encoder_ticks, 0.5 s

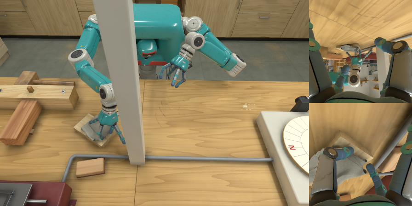R joints 88 24 -61 53 59 -91 74, 660 -144 894, 32 -19 -93, 80 -47 37, 38, tips 0 -26 123, 96 0 109, 0 26 123, -97 0 108. L joints 59 51 -23 132 -107 89 165, 431 131 1005, 46 -50 -73, 19 86 -47, 72, tips 0 43 123, 96 0 108, 0 -42 123, -92 0 112. Torso joints 346. Camera 1118 84 1642, -65 -2 -76, -3 100 0
3050,2319,1353,2650,2721,1016,2892,38,0,-26,123,96,0,109,0,26,123,-97,0,108,2715,2626,1788,3553,827,3060,3924,72,0,43,123,96,0,108,0,-42,123,-92,0,112,346

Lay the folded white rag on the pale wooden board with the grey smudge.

3095,2342,1369,2674,2735,973,2894,43,0,-30,124,95,0,109,0,25,123,-97,0,108,2791,2630,1819,3537,884,3101,3946,72,0,43,123,96,0,108,0,-43,123,-96,0,109,309
